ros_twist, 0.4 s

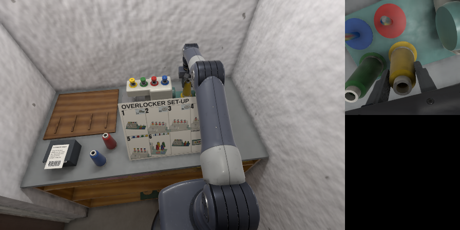R 729 -37 111, 0 0 -100, 6 100 0, 42. Base. Head -7 54. Camera 15 144 818, 58 -7 -81, -13 -99 0

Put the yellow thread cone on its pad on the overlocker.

twist: {linear: {x: 0.000, y: 0.001, z: -0.030}, angular: {x: 0.00, y: 0.00, z: 0.00}}
gripper: {position: 0.032}
cmd_vel: {linear: {x: 0.000, y: 0.000}, angular: {z: 0.000}}
head: {pan: 0.00, tilt: 0.00}
